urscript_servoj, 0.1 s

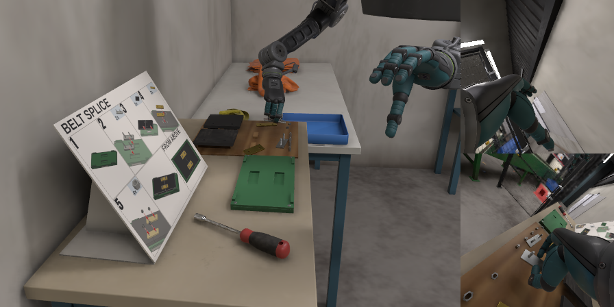R joints -54 40 14 129 65 -46 -62, 246 -304 41, 11 -6 -99, 49 87 0, 10, tips 18 29 107, 18 63 108, 6 45 64, -10 43 57. L joints -9 46 -15 129 -44 -53 78, 539 325 299, 79 22 -57, -55 -15 -82, 96, tips 15 12 123, 21 -106 124, 4 -106 125, -13 -107 122. Torso joints 552. Base. Camera 1045 698 479, -49 -78 -39, -84 54 -2
servoj([-0.9458, 0.7065, 0.2386, 2.2448, 1.1310, -0.8004, -1.0833]) # right
rq_move(228) # right
set_thumb([0.018, 0.029, 0.107]) # right
set_index([0.018, 0.063, 0.108]) # right
set_middle([0.006, 0.045, 0.064]) # right
set_ring([-0.010, 0.043, 0.057]) # right
servoj([-0.1652, 0.7953, -0.2546, 2.2602, -0.7698, -0.9168, 1.3666]) # left
rq_move(0) # left
set_thumb([0.015, 0.012, 0.123]) # left
set_index([0.021, -0.106, 0.124]) # left
set_middle([0.004, -0.106, 0.125]) # left
set_ring([-0.013, -0.107, 0.122]) # left
set_torso([0.552])
set_base([0.000, 0.000, 0.0000])

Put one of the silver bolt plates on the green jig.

servoj([-0.9176, 0.7284, 0.2189, 2.2376, 1.1425, -0.8146, -1.0891]) # right
rq_move(255) # right
set_thumb([0.019, 0.039, 0.102]) # right
set_index([0.020, 0.053, 0.103]) # right
set_middle([0.006, 0.045, 0.063]) # right
set_ring([-0.010, 0.044, 0.056]) # right
servoj([-0.1636, 0.7945, -0.2552, 2.2593, -0.7697, -0.9167, 1.3662]) # left
